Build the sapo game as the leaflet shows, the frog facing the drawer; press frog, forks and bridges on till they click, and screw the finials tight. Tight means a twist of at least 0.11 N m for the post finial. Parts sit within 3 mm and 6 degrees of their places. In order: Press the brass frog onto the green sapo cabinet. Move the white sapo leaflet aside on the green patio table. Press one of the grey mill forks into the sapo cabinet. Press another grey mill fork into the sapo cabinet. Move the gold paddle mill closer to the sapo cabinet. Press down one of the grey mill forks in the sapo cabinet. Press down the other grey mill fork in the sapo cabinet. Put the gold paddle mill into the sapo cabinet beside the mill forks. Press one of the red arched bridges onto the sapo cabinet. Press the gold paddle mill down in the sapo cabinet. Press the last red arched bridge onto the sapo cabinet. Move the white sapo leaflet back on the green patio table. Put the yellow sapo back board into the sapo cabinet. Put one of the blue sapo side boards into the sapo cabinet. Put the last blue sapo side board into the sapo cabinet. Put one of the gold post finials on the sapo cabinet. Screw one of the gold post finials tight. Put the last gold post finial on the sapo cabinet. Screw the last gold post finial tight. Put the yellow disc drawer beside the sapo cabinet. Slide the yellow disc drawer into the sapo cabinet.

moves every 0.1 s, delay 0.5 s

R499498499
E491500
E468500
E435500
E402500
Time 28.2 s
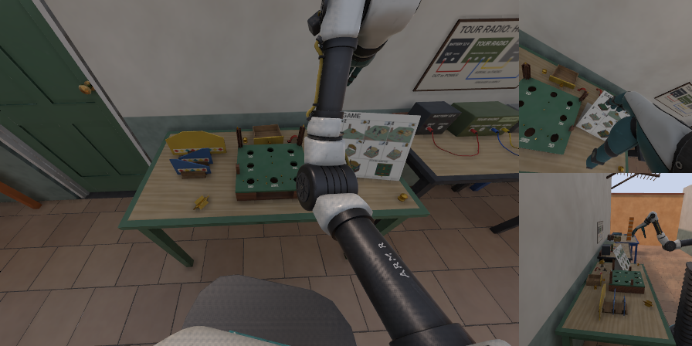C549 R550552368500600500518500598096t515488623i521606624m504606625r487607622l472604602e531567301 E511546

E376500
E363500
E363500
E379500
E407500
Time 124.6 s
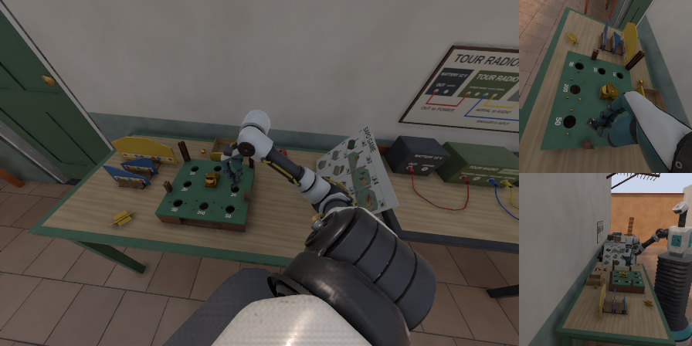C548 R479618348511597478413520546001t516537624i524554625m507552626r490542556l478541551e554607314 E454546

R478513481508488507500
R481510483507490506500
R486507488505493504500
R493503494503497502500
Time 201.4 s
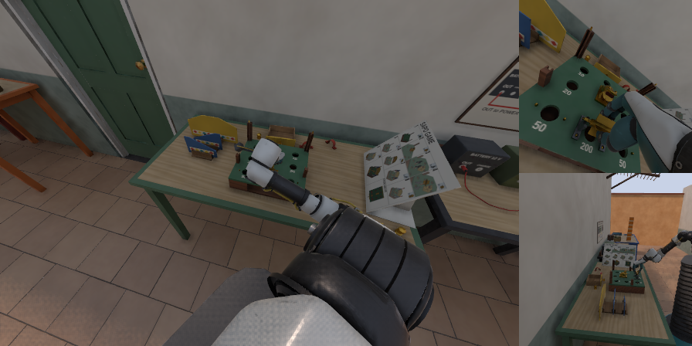C548 R513629376503600509534491594011t515531624i525557626m506556625r490543556l478542551e563612301 E454546

Rt503515496i497490497m500495498
R500499499t503513497m500496498
R500501499t503511497i498491497
R500502499t502510497i498491497m499497498
Rt502510498m499497499
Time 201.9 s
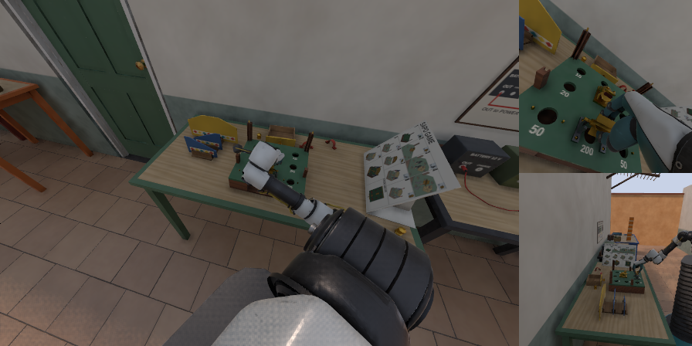C548 R514630376504599511535489593011t515531624i525557626m506556625r490543556l478542551e561614300 E454546

R499501499t502510498i498493498m500498499
R499501499t502509498
R499501499i499493498m500498499
Rl501500501
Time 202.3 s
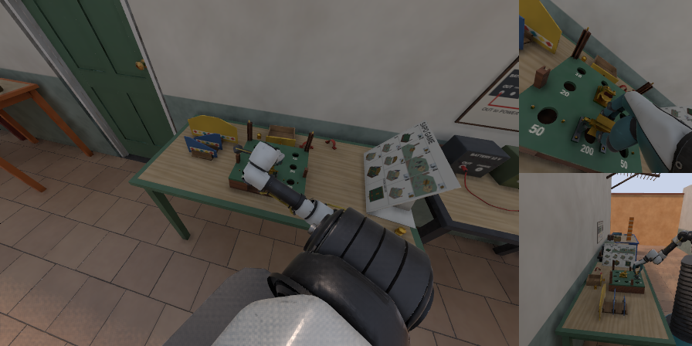C548 R514630376504599511535489593012t515530624i524557626m506556625r490543556l478542551e561614300 E454546

Rr500500501
hold
Rl500499501
hold
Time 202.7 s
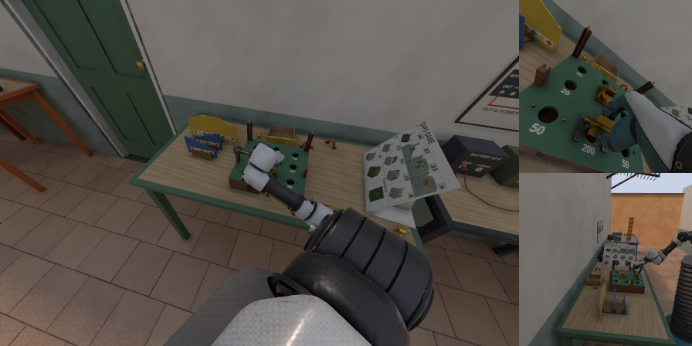C548 R514631376504599511535489593012t515530624i524557626m506556625r490543556l478542551e561614299 E454546

Rr500499500
R499498498
R498499497
hold
R499499499
R499500500
hold
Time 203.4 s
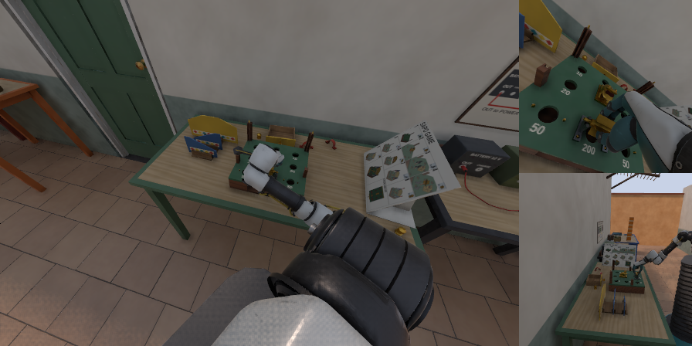C548 R514632376504599511535489593012t515530624i525557626m506556625r490543557l478541552e561614299 E454546

R499500499
R499500499
hold
hold
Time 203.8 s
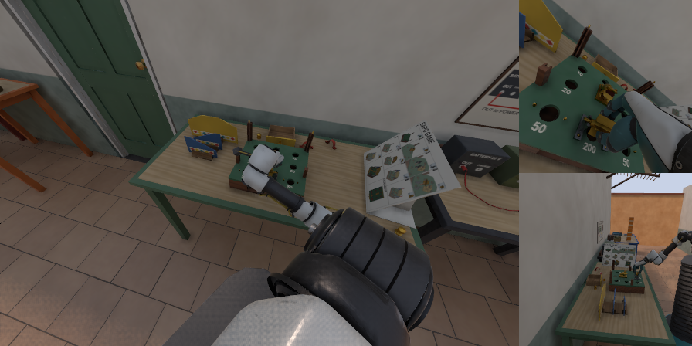C548 R514632376504599511535489593012t515530624i525557626m506556625r490542557l478541552e560615298 E454546

hold
hold
R499499499
hold
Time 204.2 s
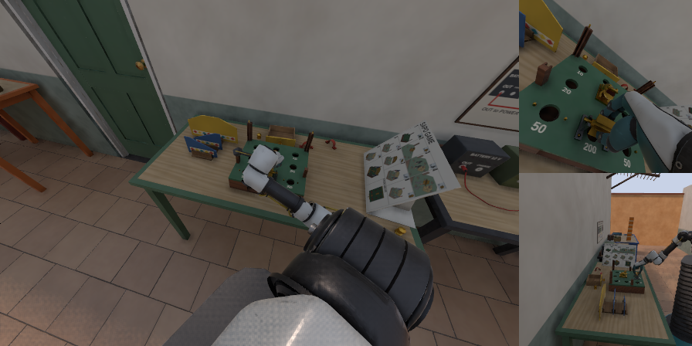C548 R513633376504599511535489593012t515530624i525557626m506556625r490542557l478541552e560615298 E454546

R499500498
hold
R500500499
R499498499t503508499
hold
R499497499
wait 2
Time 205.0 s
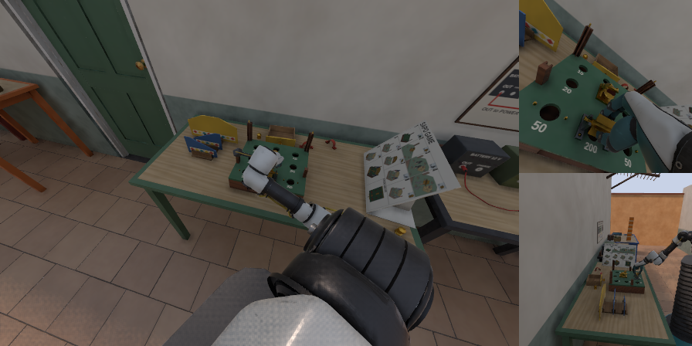C548 R513633376504599511535489593012t515530624i525557626m506556625r490542557l478541552e560615298 E454546

hold
Rt501505499i499496499m500499500
Rt500501500i500499500m500499500
Rt500498500i500502500m500502500
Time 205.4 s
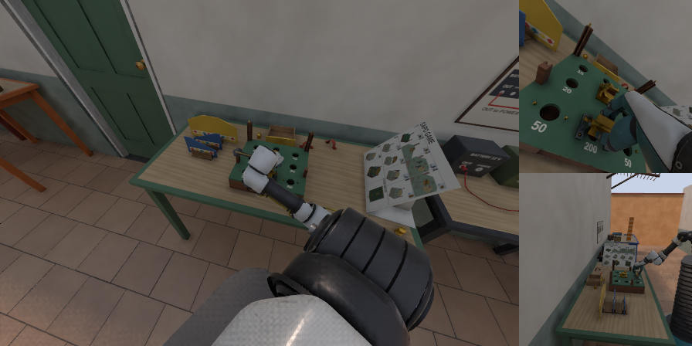C548 R513633376504599511535489593013t515529625i525557626m506556625r490542557l478541552e560615298 E454546

Rt500496500i500503500m500504500
Rt500492500i500513500m500512500r500499502l500500501
Rt501479499i499525498m500518500r500499504l500500503
Rt501480499i499523498m500521500
Rt500491499i499512498l500500503
Ri499502500r500498504l501498504
Rt500503500
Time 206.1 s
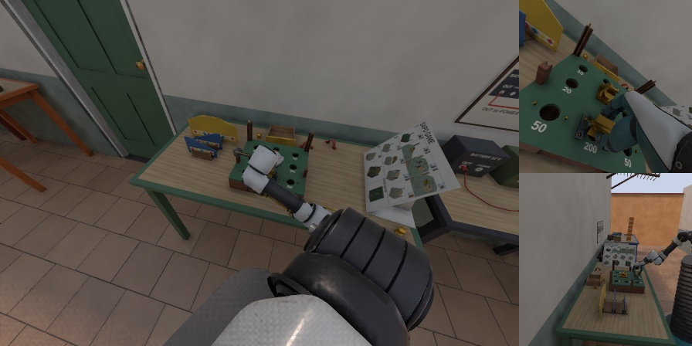C548 R514633376504599511535489593023t515524625i525563627m506562625r490542557l478541552e560615298 E454546

Rm500501500r500499503l501499503
Rr500500502
hold
Rr500501501
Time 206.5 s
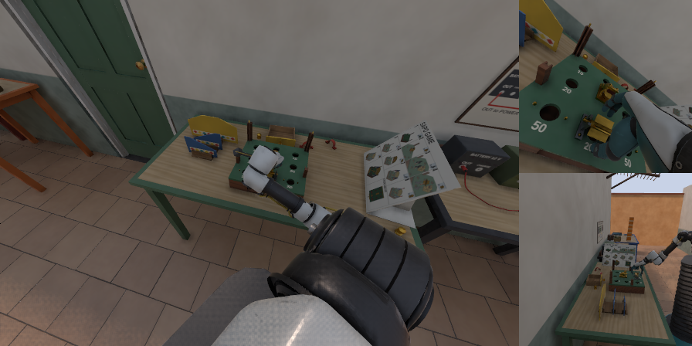C548 R514633376504599511535489593059t515509624i524584625m506582625r490541562l478540556e560615298 E454546

R499493499
R499480498
R500467504500499500500
R502461515501497500500
R505462528501496499500
R507464538501495499500
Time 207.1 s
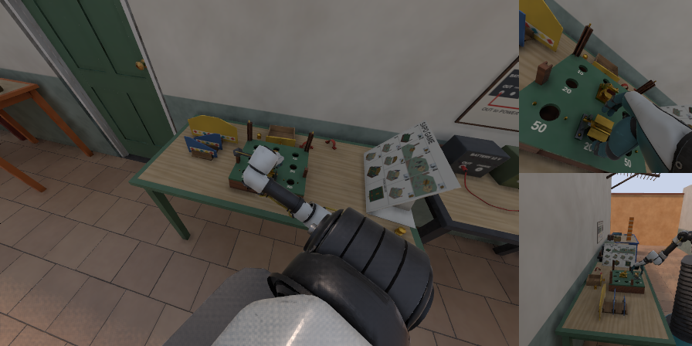C548 R514632376504599511535489593058t515510624i524583625m506583625r490540566l479539559e561615298 E454546

R508465542502494499500
R508465543502494499500
R507466541502494499500
R506468540503494499500
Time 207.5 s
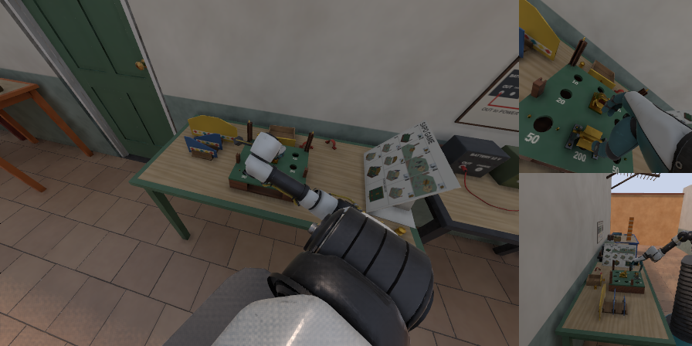C548 R514620380504599511533488594058t515510624i524583625m506583625r490540566l479539559e564608306 E454546

R506471537503494499500
R505476531502495499500
R503483522
R501492510501499500500
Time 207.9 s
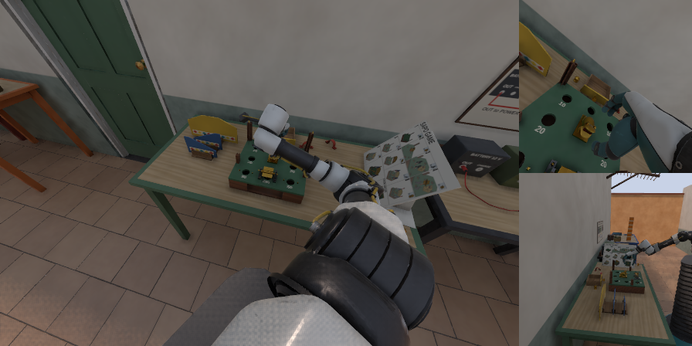C548 R518607397504599513525486596058t515510624i524583625m506583625r490540566l479539559e570591318 E454546

R500497502
hold
R500498498501500500500
hold
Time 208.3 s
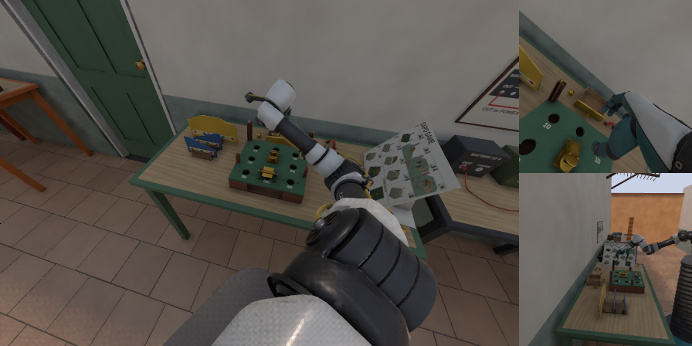C548 R521596412505599516517484597058t515510624i524583625m506583625r490540566l479539559e562588325 E454546

hold
hold
B499498500
B497495501
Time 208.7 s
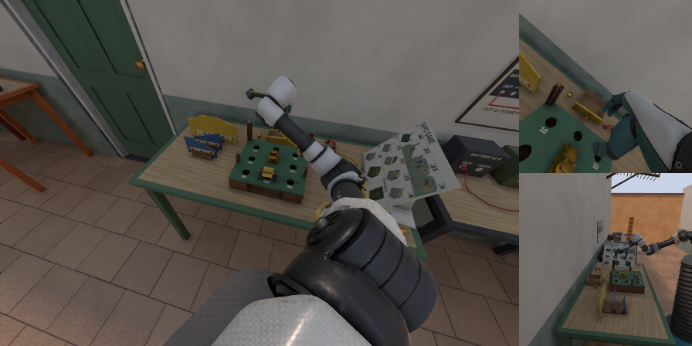C548 R521595413504599516517483597058t515510624i524583625m506583625r490540566l479539559e562588325 E454546

B494491503
B492486504
B489482505
B487479505
B485476506
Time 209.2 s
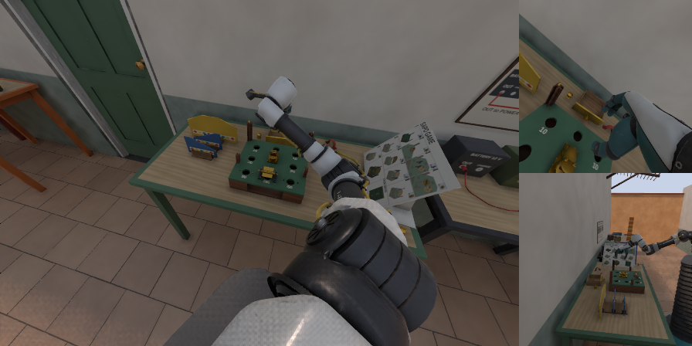C548 R521595413505599517517483597058t515510624i524583625m506583625r490540566l479539559e563588326 E454546

B483472507
B482469508
B480467509
B479465509
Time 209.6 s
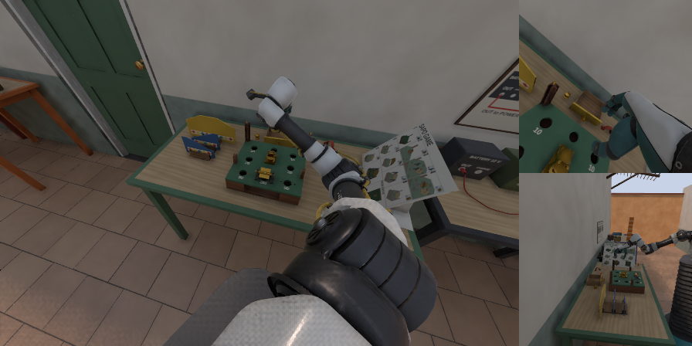C548 R522596413504599517517483597058t515510624i524583625m506583625r490540566l479539559e564588326 E454546

B478463510
B477462510
B476462510
B476461510
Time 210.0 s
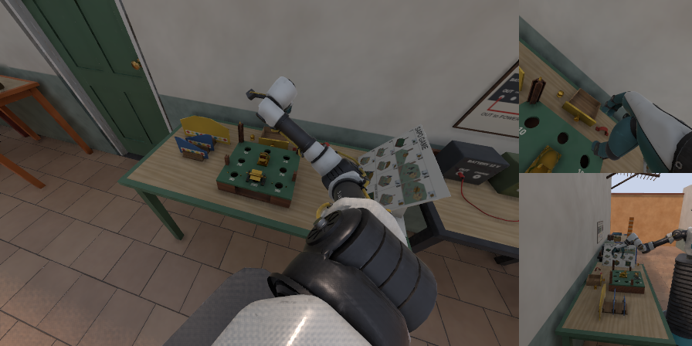C548 R521595413504599517517483597058t515510624i524583625m506583625r490540566l479539559e564588326 E454546

B477461510
B477461510
B477462510
B478464510
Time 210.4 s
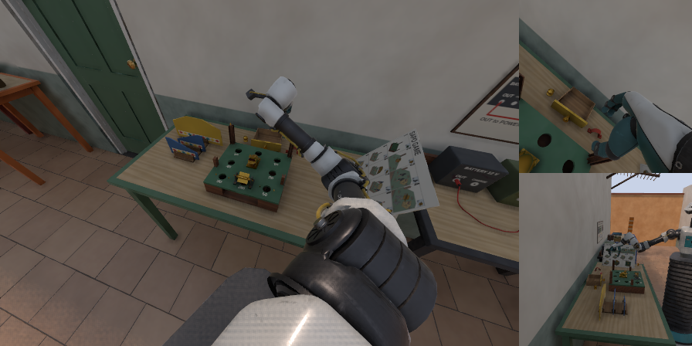C548 R521596413504599516517483597058t515510624i524583625m506583625r490540566l479539559e564588326 E454546

B480466509
B481469508
B482471508
B484473507
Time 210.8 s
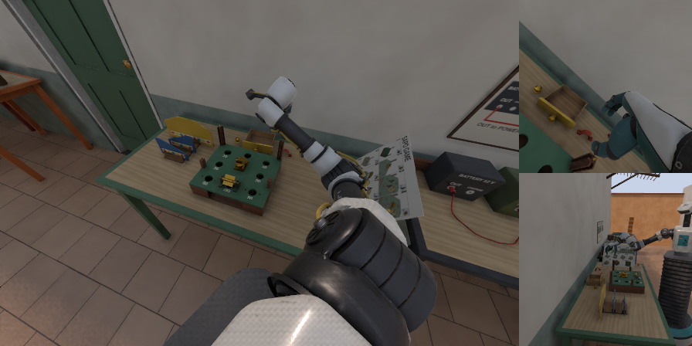C548 R521596413504599517517483597058t515510624i524583625m506583625r490540566l479539559e564588326 E454546

B487477506
B488481505
B491485504
B493489503
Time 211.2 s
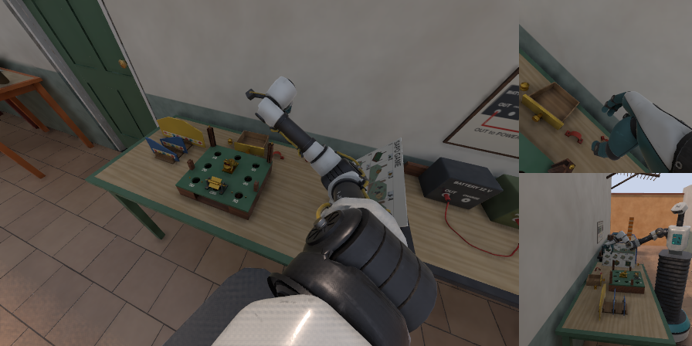C548 R521596413504599517517483597058t515510624i524583625m506583625r490540566l479539559e563588326 E454546

B496493502
B498497501
hold
hold
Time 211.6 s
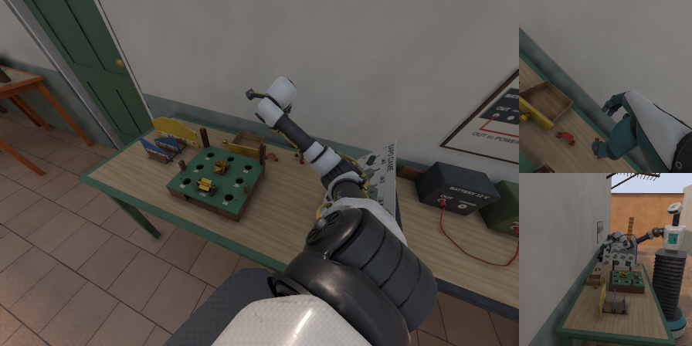C548 R521596413504599516517483597058t515510624i524583625m506583625r490540566l479539559e562588325 E454546

hold
hold
R502509502497496499500
R504520504494492498500
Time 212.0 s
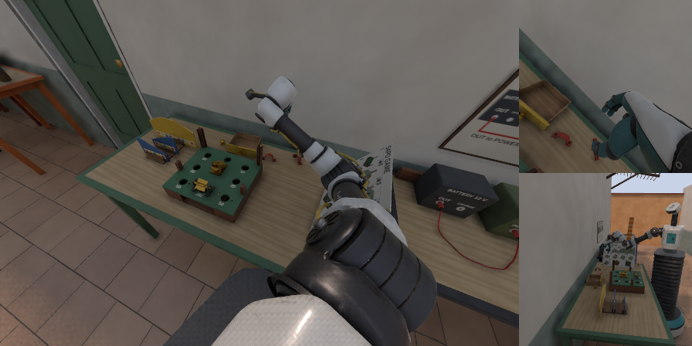C548 R521595413504599517517483597058t515510624i524583625m506583625r490540566l479539559e561588325 E454546

R508532507492489498500
R512538508491487498500
R518543509491486499500
R522544508491485500500
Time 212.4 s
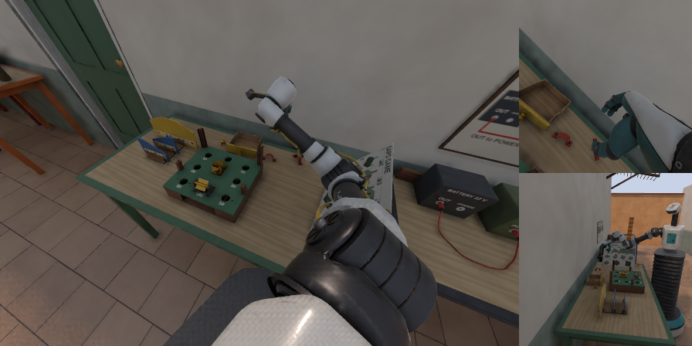C548 R521596413504599516516483597058t515510624i524583625m506583625r490540566l479539559e562588325 E454546

R527542507493486501500
R530540507495487502500
R534538507497489502500
R537536507499490503500
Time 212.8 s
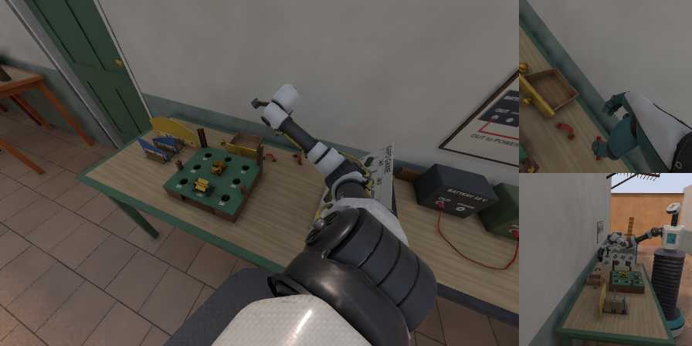C548 R525610416506600505500495600058t515510624i524583625m506583625r490540566l479539559e566586324 E454546

R539532506501492503500
R539526505502495503500
R535518503504497502500
R528511502504498501500
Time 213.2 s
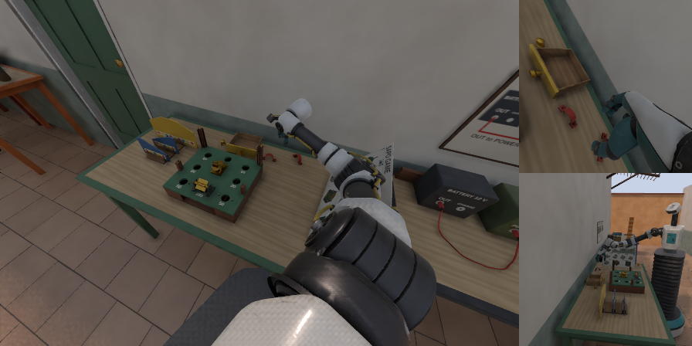C548 R536628420504600496480505598058t515510624i524583625m506583625r490540566l479539559e570584322 E454546

R517504500
R505499499501500500500
hold
hold
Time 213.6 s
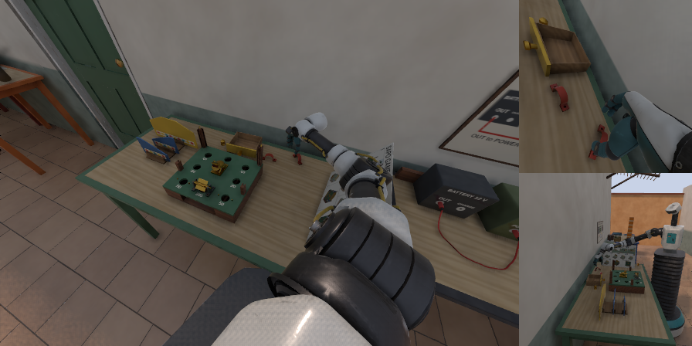C548 R552642423500600497470503595058t515510624i524583625m506583625r490540566l479539559e573582321 E454546

hold
hold
hold
R500498497
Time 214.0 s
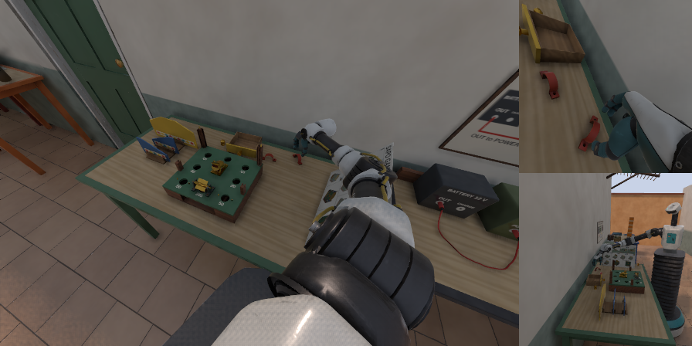C548 R558644424500600500469500595058t515510624i524583625m506583625r490540566l479539559e574581321 E454546

hold
R499497497
R499497497
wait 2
Ri500501500m500499500
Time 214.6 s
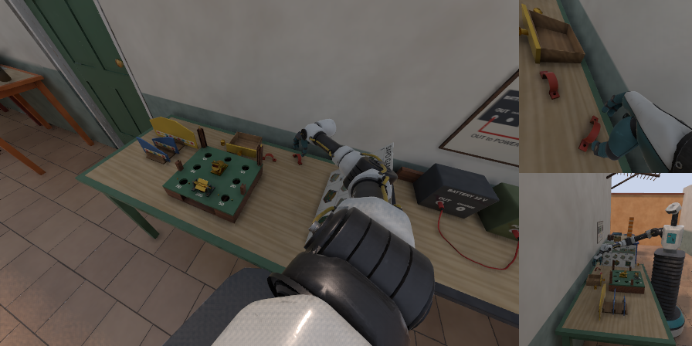C548 R558644423500600500469500595058t515510624i524583625m506583625r490540566l479539559e574581321 E454546

Rt499495501i498507501m499490497
Rt499487501i495515500m499470480
Rt500481500i494518499m499464462
Rt501483498i494515497m500474459
hold
Rt500496499
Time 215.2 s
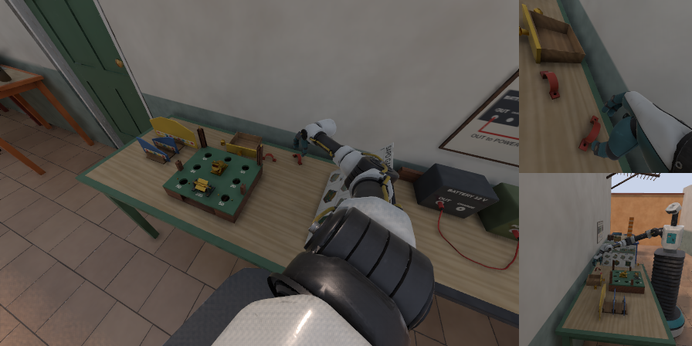C548 R558644423500600500469500595058t515510624i523584626m506582625r490540566l479539559e575581321 E454546

Rm501499494
Rm501500495
R500504498t500512501i500488500
R501516498500499500500
